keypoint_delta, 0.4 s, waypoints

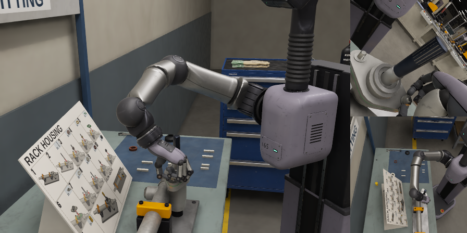R -7 436 806, 0 100 -1, 96 0 -27, 11, tips 14 23 90, 14 56 92, 5 37 62, -8 34 56. Base. Camera 572, 0 31 95, 100 1 0

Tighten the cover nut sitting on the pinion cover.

R503500499502500480499500523t500500500i500499500m500500500r500500500 B500500500
